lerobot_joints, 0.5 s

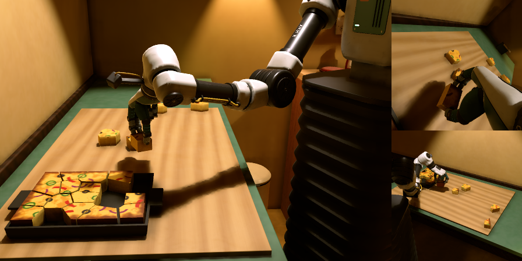R joints 38 -9 65 -45 -103 85, 546 -263 97, 0 0 -100, 0 -100 0, 52, tips 15 10 124, 24 77 126, 6 77 125, -10 43 56, -22 42 51. Torso joints 422. Base. Camera 848 558 439, -46 -81 -36, -87 49 1
{"j1.pos": 38.1, "j2.pos": -8.8, "j3.pos": 65.2, "j4.pos": -45.3, "j5.pos": -102.9, "j6.pos": 85.1, "grip.pos": 54, "thumb_x.pos": 15.5, "thumb_y.pos": 10.0, "thumb_z.pos": 124.1, "index_x.pos": 24.1, "index_y.pos": 77.1, "index_z.pos": 125.6, "middle_x.pos": 6.5, "middle_y.pos": 76.7, "middle_z.pos": 125.3, "ring_x.pos": -10.4, "ring_y.pos": 42.6, "ring_z.pos": 55.8, "little_x.pos": -22.0, "little_y.pos": 41.8, "little_z.pos": 51.1, "t1.pos": 422.5, "forward.pos": 0.0, "left.pos": 0.0, "turn_left.pos": 0.0}

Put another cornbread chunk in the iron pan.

{"j1.pos": 38.1, "j2.pos": -8.6, "j3.pos": 65.2, "j4.pos": -45.0, "j5.pos": -102.8, "j6.pos": 85.1, "grip.pos": 39, "thumb_x.pos": 16.0, "thumb_y.pos": 19.0, "thumb_z.pos": 123.5, "index_x.pos": 23.7, "index_y.pos": 72.8, "index_z.pos": 125.1, "middle_x.pos": 6.2, "middle_y.pos": 71.1, "middle_z.pos": 124.2, "ring_x.pos": -10.7, "ring_y.pos": 42.9, "ring_z.pos": 55.5, "little_x.pos": -21.3, "little_y.pos": 41.0, "little_z.pos": 51.6, "t1.pos": 422.5, "forward.pos": 68.0, "left.pos": 141.9, "turn_left.pos": -9.4}
